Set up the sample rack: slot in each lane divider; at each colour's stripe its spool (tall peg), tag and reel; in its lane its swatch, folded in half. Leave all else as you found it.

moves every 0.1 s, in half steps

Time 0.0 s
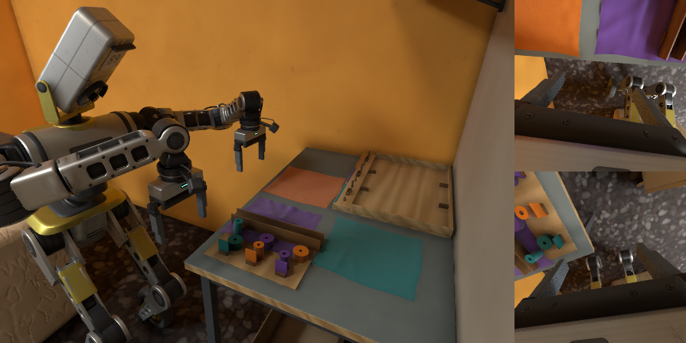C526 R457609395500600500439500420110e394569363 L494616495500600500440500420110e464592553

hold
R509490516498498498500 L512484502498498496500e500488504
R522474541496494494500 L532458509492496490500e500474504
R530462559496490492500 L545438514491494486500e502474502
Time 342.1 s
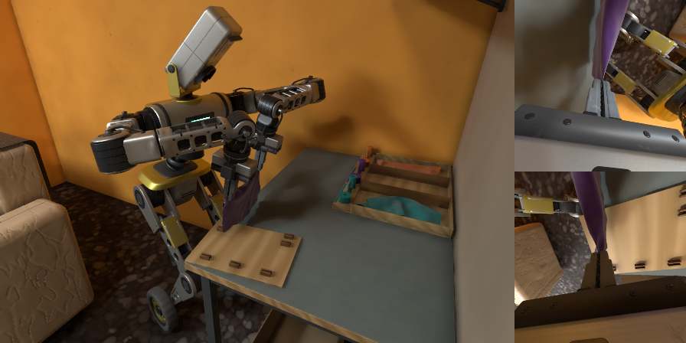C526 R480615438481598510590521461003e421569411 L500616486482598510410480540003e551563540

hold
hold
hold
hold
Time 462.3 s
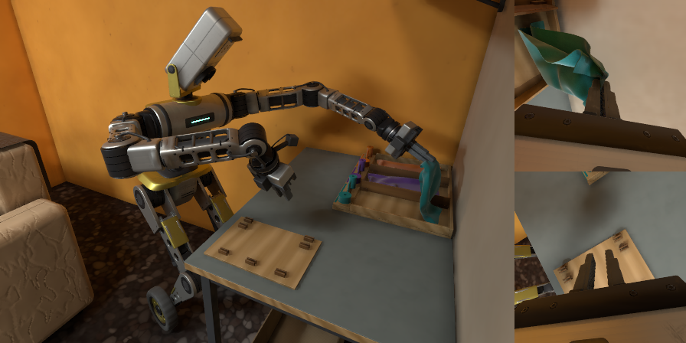C526 R518609430538585537568500427018e426572412 L630602465562542434529409470003e555570559

L472528509513488515500
L472526509511488514500
L472526511511488514500
L471528513513488515500
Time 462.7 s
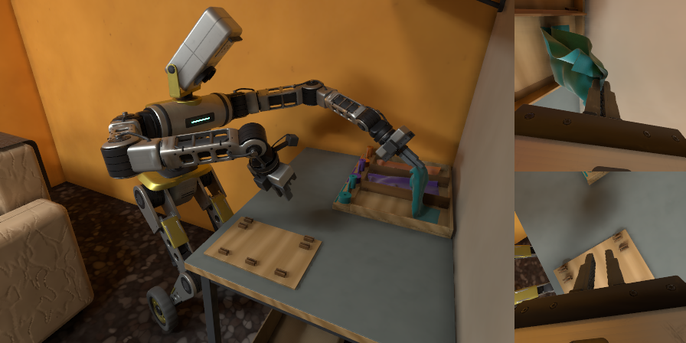C526 R518609430538585537568500427018e426572412 L624608467563554444542416465003e554569559

L469528515513490515500
L469528513513490515500
L471530513511490516500
L472534509511490516500
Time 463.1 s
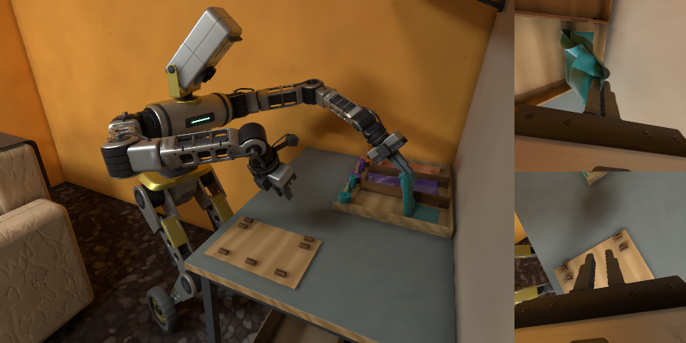C526 R518609430538585537568500427018e426572412 L618614470560566455553425461003e554568559

L472536511511490518500
L471534513511490518500
L473532515511490518500
L473532515513492519500
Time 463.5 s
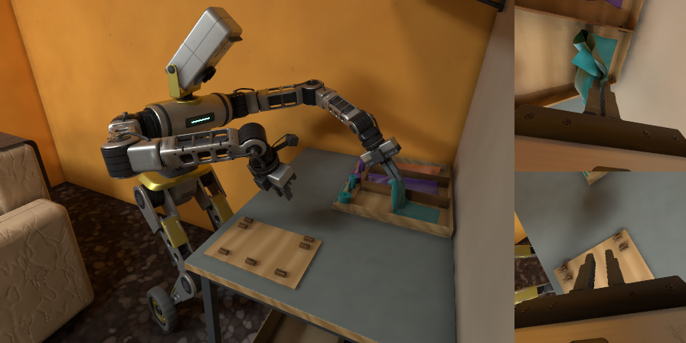C526 R518609430538585536568500427018e426572412 L612621472554577465566436460003e554568557

L473534515513492519500
L471536515511492516500
L471534513511494518500
L472532509511498518500e499500486
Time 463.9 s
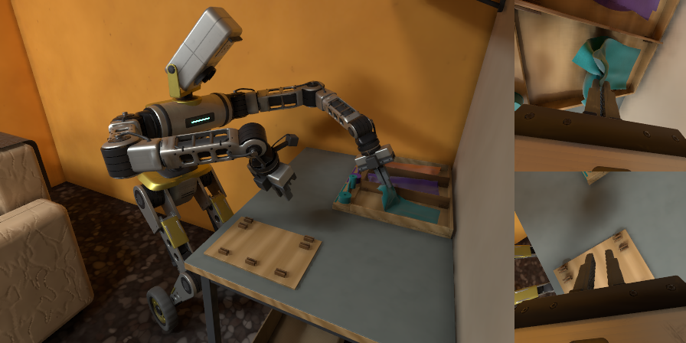C526 R518609430538585536568500427018e426572412 L606629475544586475576449459003e554569555

L474530509511500518500
L476528511511500520500
L478528511509500520500
L480528509509500518500
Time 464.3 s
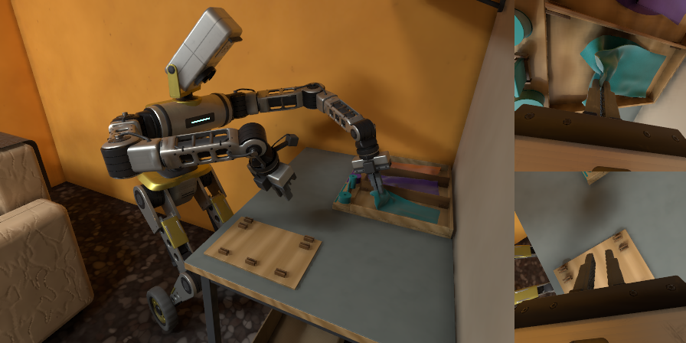C526 R518609430538585537568500427018e426572412 L601635477531593482582464455003e554570552

L488518506
L494506502502500504500
hold
hold
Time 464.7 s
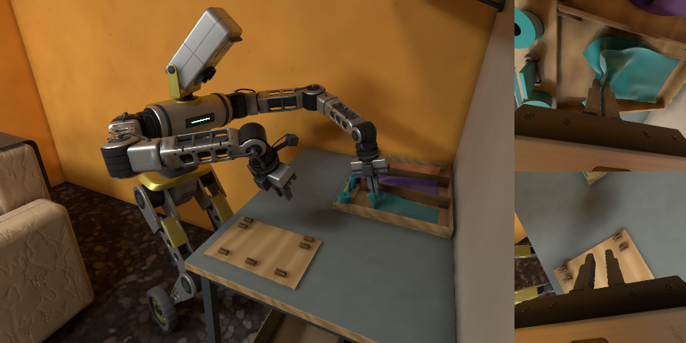C526 R518609430538585537568500427018e426572412 L599637478526595484584469455003e554571551

L502500500
L500502500502500500500
L494508502504500504500
L486512501504500508500
L482514503506500510500
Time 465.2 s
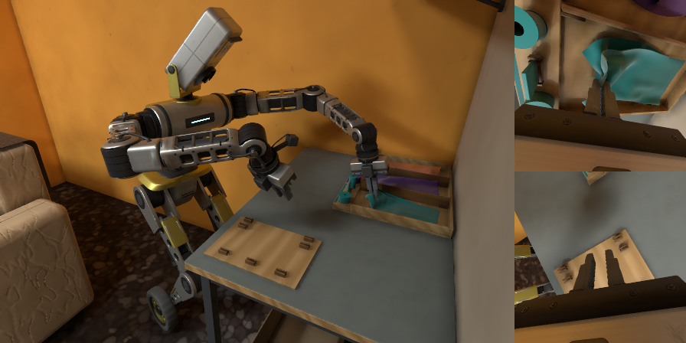C526 R518609430538585537568500427018e426572412 L597639478524596486584472454003e554572550

L480516503506500510500
L480520503508500512500
L478520505507500514500
L486512503506500510500
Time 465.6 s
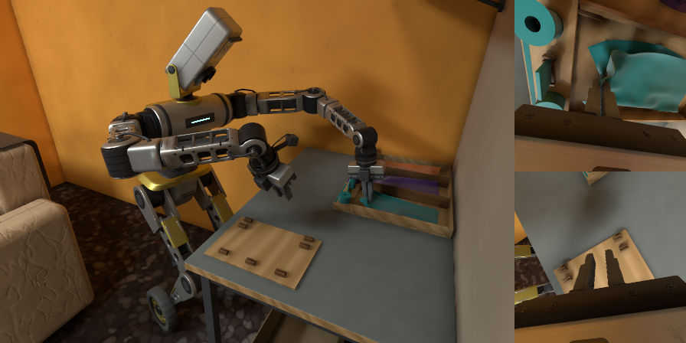C526 R518609430538585537568500427018e426572412 L593643479515598491586483453003e554574548

hold
hold
hold
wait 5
L500500500500500500529
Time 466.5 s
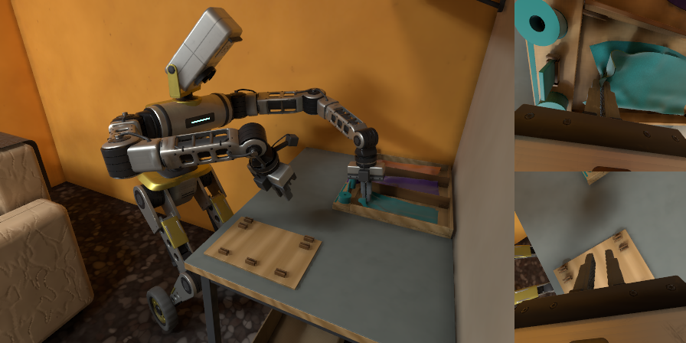C526 R518609430538585537568500427018e426572412 L592643479513599492587485453006e554574547

hold
hold
hold
hold
L500496502
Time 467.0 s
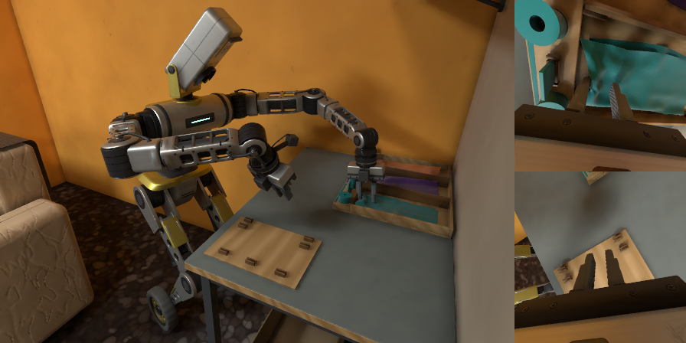C526 R518609430538585537568500427018e426572412 L592643479513599492587485453032e554574547

L500492502
L500490502
L500488500
L502478500
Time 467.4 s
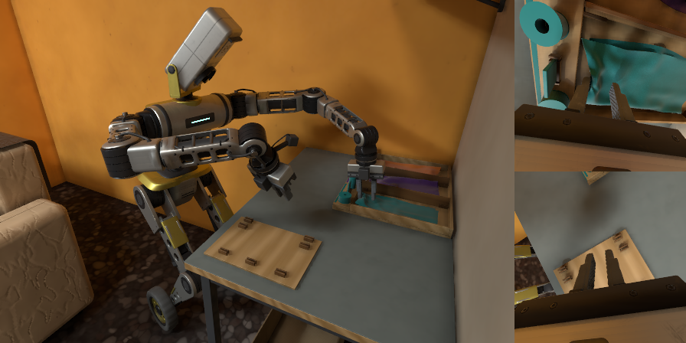C526 R518609430538585537568500427018e426572412 L592641480513599492587485453032e554573548

L504470498
L504468498
L504466498e496480498
L514450501498500496500
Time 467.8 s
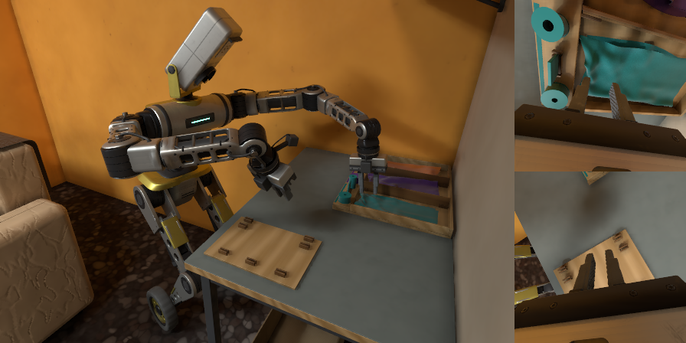C526 R518609430538585537568500427018e426572412 L593634480513599492587485453032e554570548

L522434503496500494500
L524428505496500494500
L524430503496500494500
L524432503496500492500
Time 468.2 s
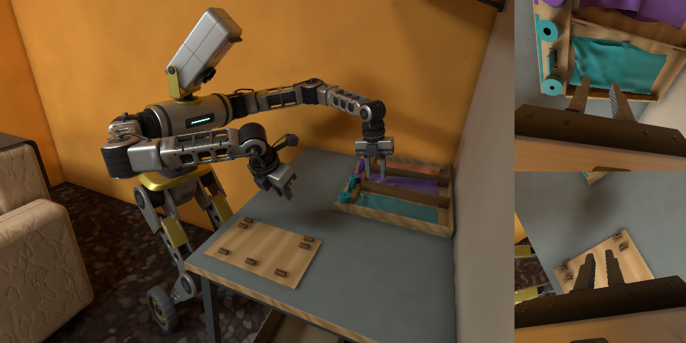C526 R518609430538585537568500427018e426572412 L598620480518598489586479453032e553565549

L520438505
L512462502498500496500
hold
hold
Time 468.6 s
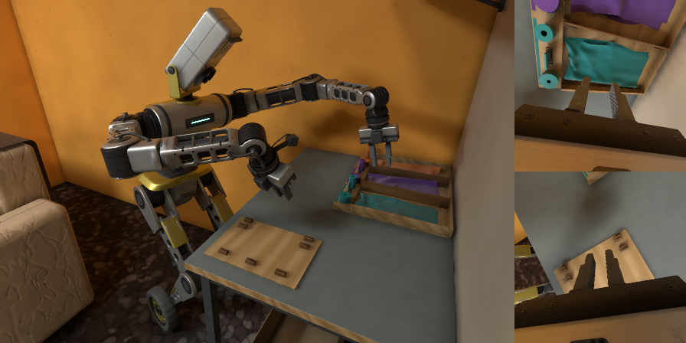C526 R518609430538585537568500427018e426572412 L601611481521597488585476453032e552562549

hold
L519500525498500496468e501494522
L540500550496500492500
L550498560494500490500
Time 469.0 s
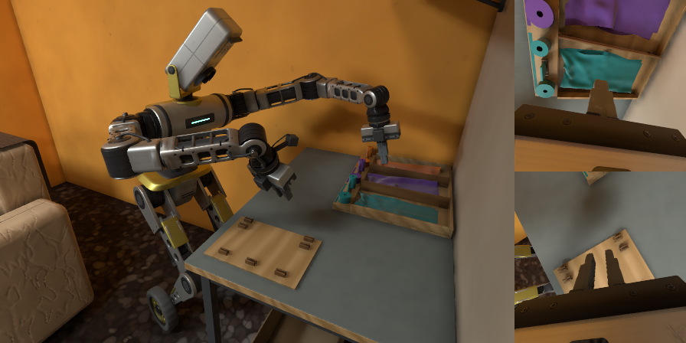C526 R518609430538585537568500427018e426572412 L606611488525596486584472454000e553562554

L548498558494500490500
L550494554494500490500
L550492554494500492500
L550492556494500492500
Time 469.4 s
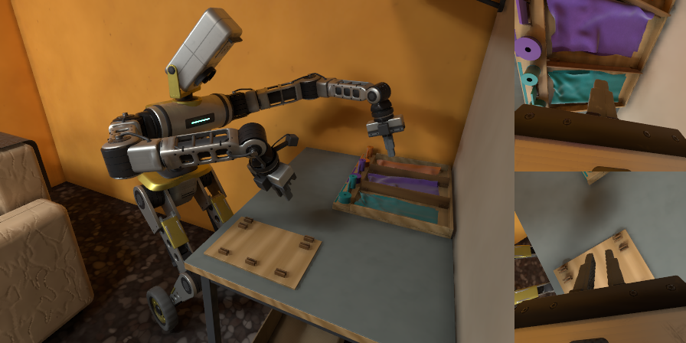C526 R518609430538585537568500427018e426572412 L617610499531593482582464455000e553564564

L548496560494500490500e498504540
L546498558494500490500e496504540
L542498552494500490500e497506534
L527500533
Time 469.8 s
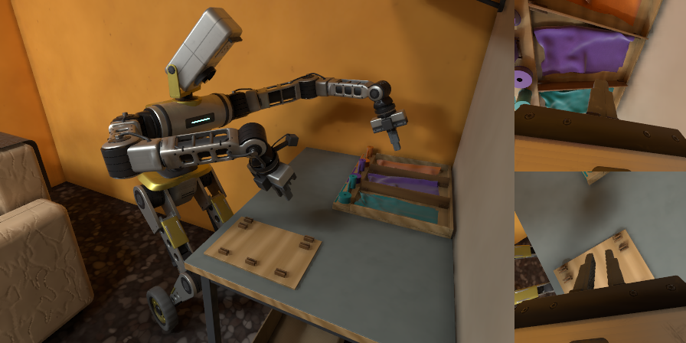C526 R518609430538585537568500427018e426572412 L626610511538590478579456457000e553565572

hold
L500498500
hold
hold
L500500502 B500500498
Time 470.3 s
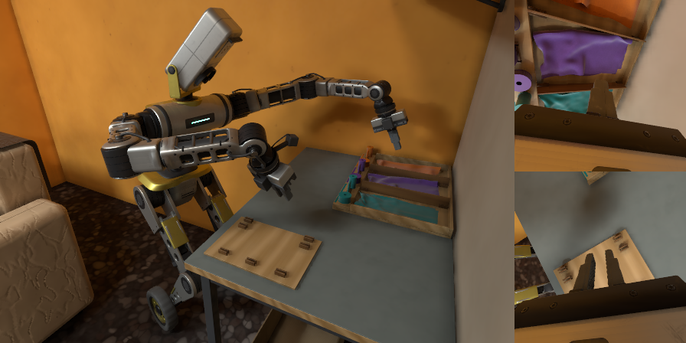C526 R518609430538585537568500427018e426572412 L626609512538590478579456457000e553566572

R498500498 L500500506 B500500496
R494500496 L502500508500498500500 B500500494
R492500494500502498500 L502500512 B500500491
R492500494 L501500516500496500500 B500500488
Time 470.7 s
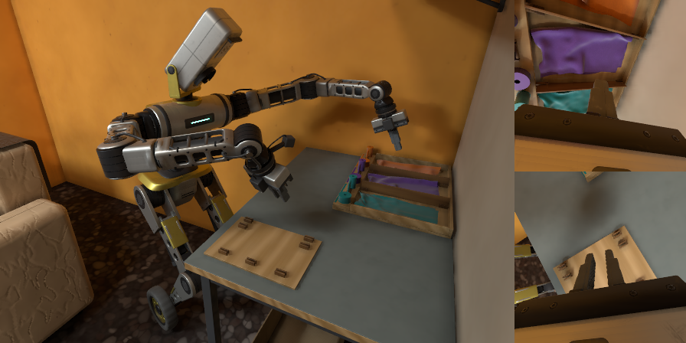C526 R516609428540585536567500426018e422573411 L626609510538590478579456456000e553566572

R492500494500502500500 L501500522 B500500486
R492500494 L503500528500496500500 B500500485
R492500494500502500500 L505500536500494500500 B500500483
R492500496500502500500e490492498 L504500540500494500500 B500500481
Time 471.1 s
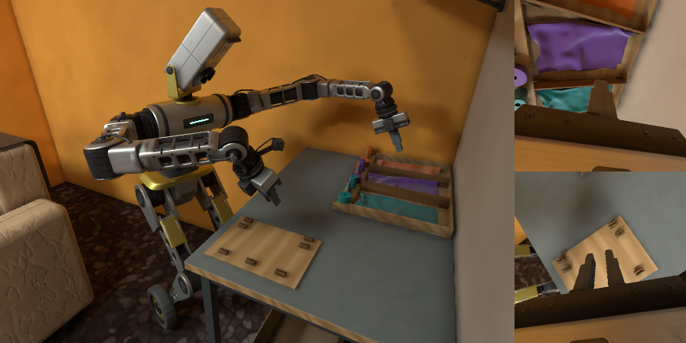C526 R509609423542585533562500422018e415573411 L626609507538590477578456455000e554567570

R492500496500502500500 L504500544500494500500 B500500479
R494500496500502500500 L506500548500494500500 B500500478
R496502496 L506500550500492500500 B500500477
R496500498 L506500554500492500500 B500500476
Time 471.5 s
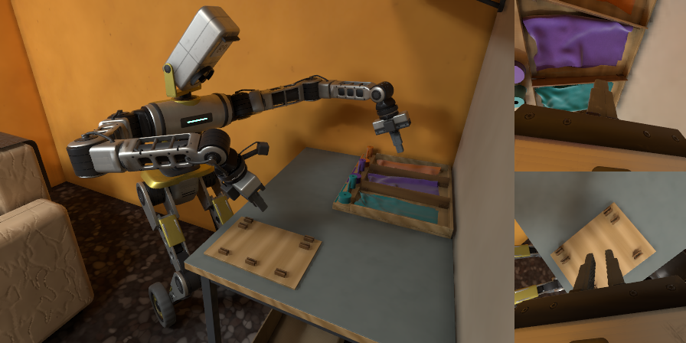C526 R501609417544585530556500417018e406572413 L626609505537590476577456454000e556568570

R496498498500502500500 L506500558502492500500 B500500476
L508500560502490500500 B500500477
R502500500500500500500 L508500560500490500500 B500500478
L507500562500490500500 B500500478
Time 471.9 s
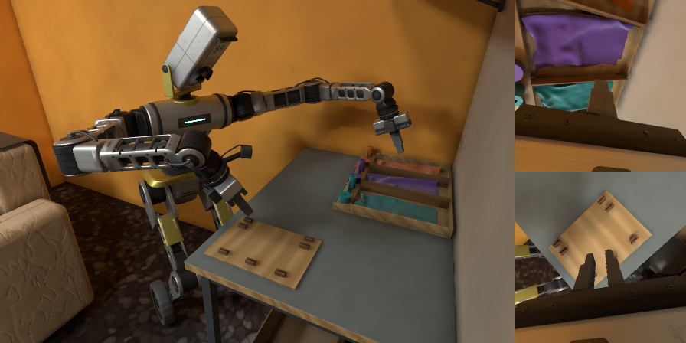C526 R492609412546585526549500413018e397572415 L625609504537590477577456454000e557570569

R502500502 L508500560500492500500 B500500478
R502500502 L506500556500492500500 B500500480
R504500502500498500500 L506502554500492500500 B500500482
R506500502 L508500552500492500500 B500500483
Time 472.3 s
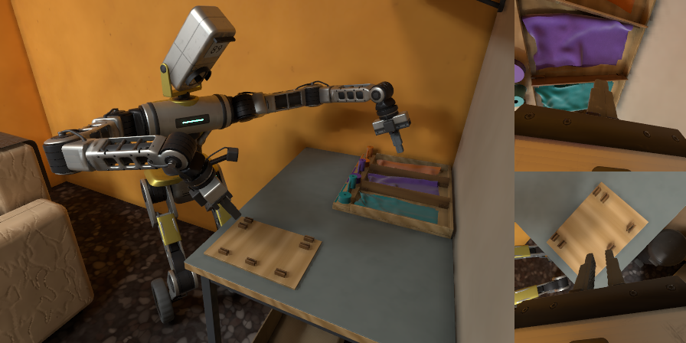C526 R485609409548585524544500410018e391572417 L625609505538590477577456454000e557574570

R506500502 L506500548500492500500 B500500485
R508500502500498500500 L504500544500494500500 B500500488
R510500504 L504500540500494500500 B500500490
R510500504500498500500 L505500534500494502500 B500500492
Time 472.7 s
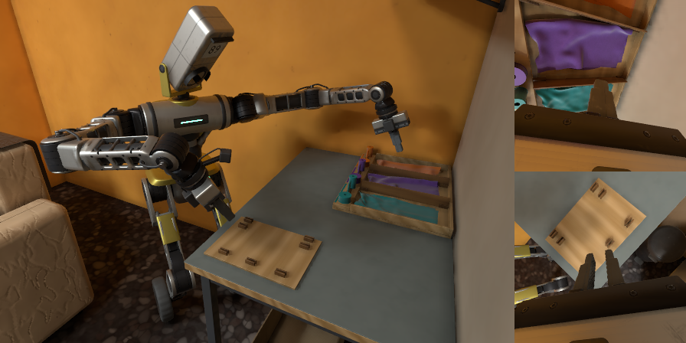C526 R483609408548585523542500409018e388572419 L626609507538590477578456455000e557577570

R508500502500498500500 L503500526 B500500495
R510500504500498500500 L503500522500498500500
R510500504500498500500 L503502518
R508500502500498500500 L501500514502498500500
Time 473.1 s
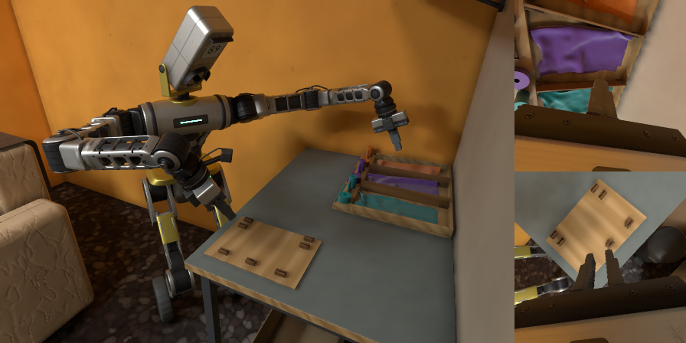C526 R483609408548585523543500410018e389572419 L626609510538590477578456456000e556578572

R504500502 L500500506502498500500
R502500502 L500500502500498500500
hold
hold
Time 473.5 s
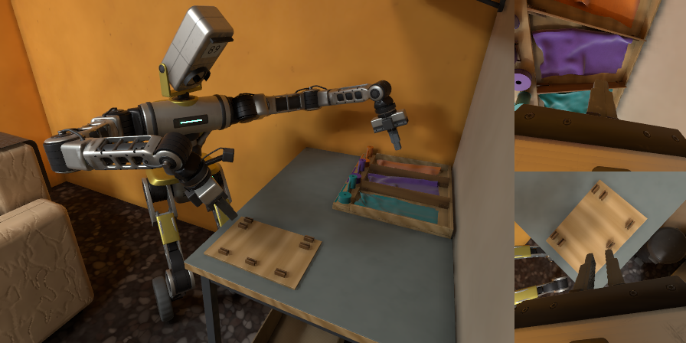C526 R484609409548585523543500410018e390572419 L626609511538590478579456457000e556579572

hold
L519504527500498498500
L536506553498496498500
L545510568498494498500
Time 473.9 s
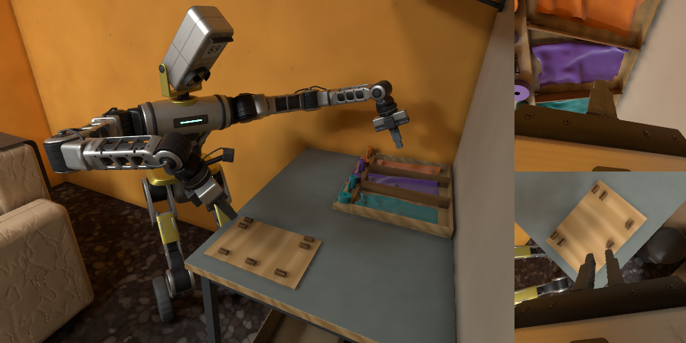C526 R484609409548585523543500410018e390572419 L631610519539589478579455459000e555579574

L547510568498494496500
L545510564498494494500
L544512560498494496500
L544512560500494496500
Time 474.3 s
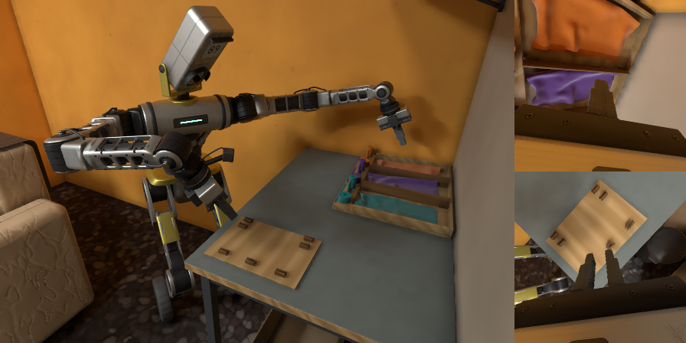C526 R484609409548585523543500410018e390572419 L641613532543588479580453463000e554580575

L546512562500494496500
L547510564498494496500
L546506560498494496500
L529502537
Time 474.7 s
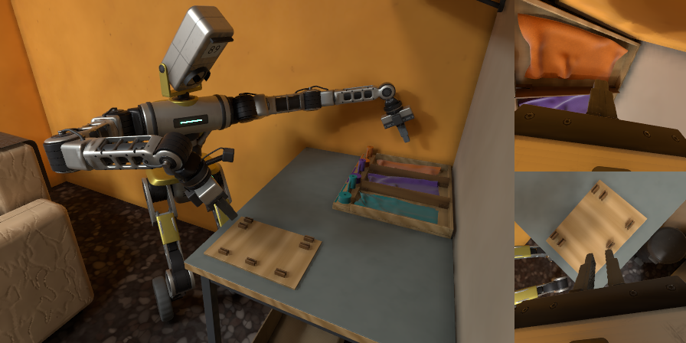C526 R484609409548585523543500410018e390572419 L650615545546587480580450467000e556579573

L510500512
hold
hold
R523492527502496494540 L482522505506502510540
R546484552506494488540 L461542512511506522540
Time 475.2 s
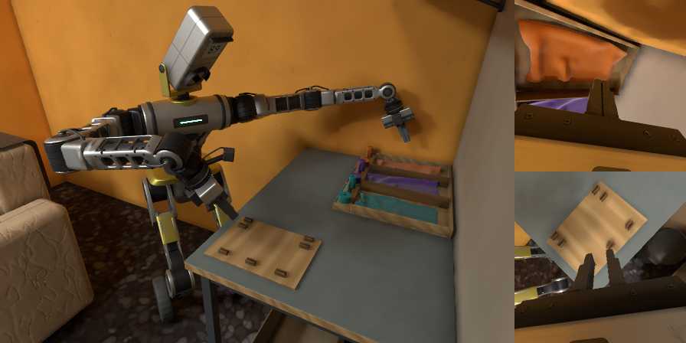C526 R486608411549584524544500410036e391572419 L649616546543588481581453465015e556579572

R555482564509494484540 L453548518515510529531
R556484562509494484540 L453542518515510529500
R554484560507492484524e530504501 L449540516513510529500
R550482558507492486500e528502503 L451542518513508529500
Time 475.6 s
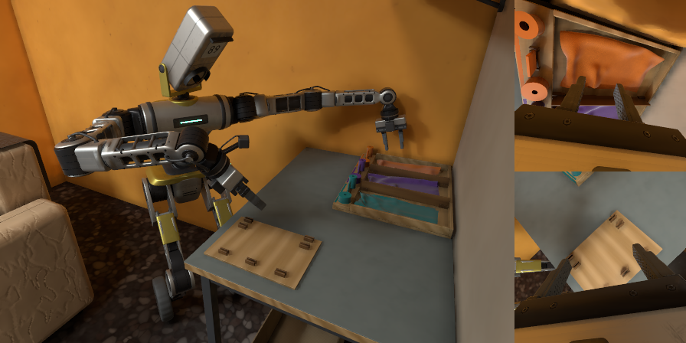C526 R498605424557576532549500413099e396574419 L639626550523597488586474456046e556579572

R540486550506494488500e522506503 L465540513511504520500
R534490543506494488500e518510503 L482536505507502514500
R530490539506494488500e518508503 L488534504506500510500e507494482
R531492537506496490500 L490534506506500510500
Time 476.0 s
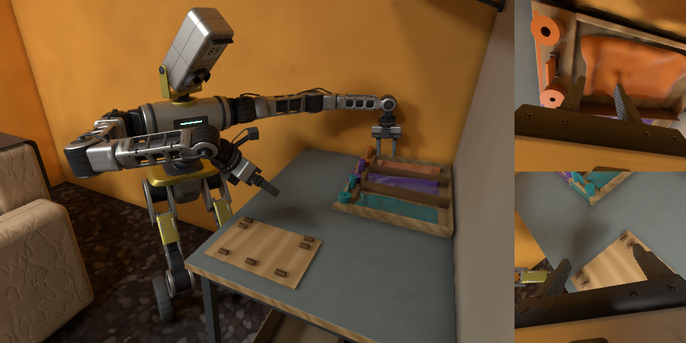C526 R505602434561570538553500415099e401576420 L634634552510599495587488453046e557579569

R531492537506496490500 L492534504504500510500
R529494535506496492500 L494534504504500508500
R517494521 L496520500504500504500
L498504500502500502500
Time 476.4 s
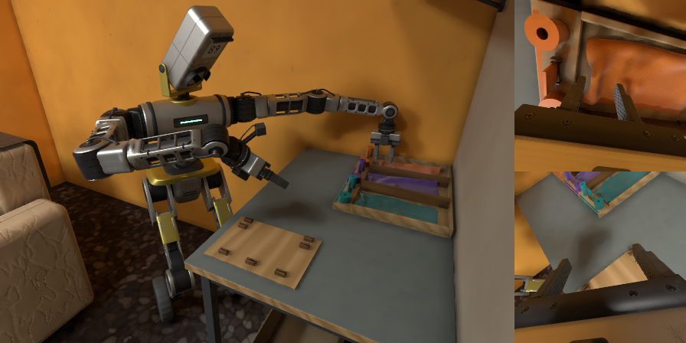C526 R511601441563565542555501416099e405577421 L632640552505600498588495452046e559579565

R500498500500500498500
hold
L500502500500500500494
L500512502
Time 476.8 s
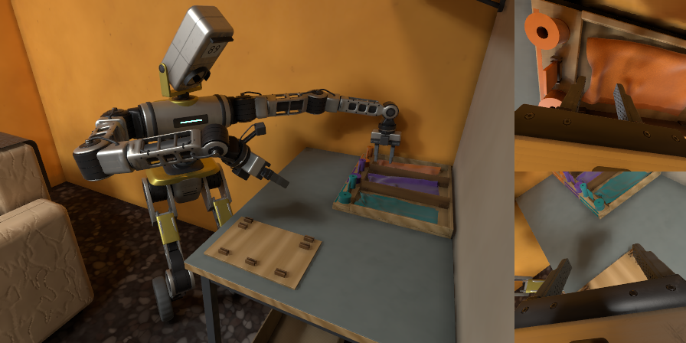C526 R511600441564564542555500416099e405578421 L632640552504600498588495452045e559579565

L498522502
L498526502
L496522502
L498514502
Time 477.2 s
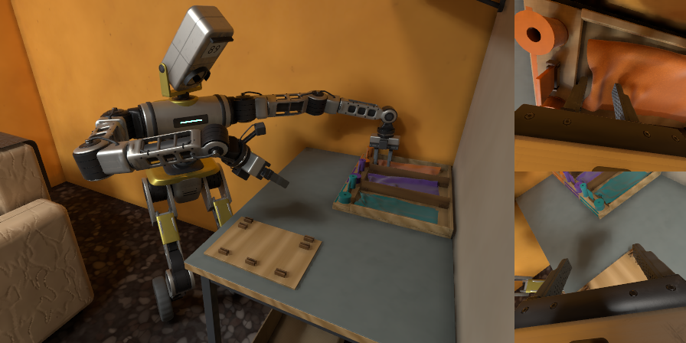C526 R511601441564564542555500416099e405578421 L632645552504600498588495452040e559580565

hold
hold
hold
L502502500
L502504498
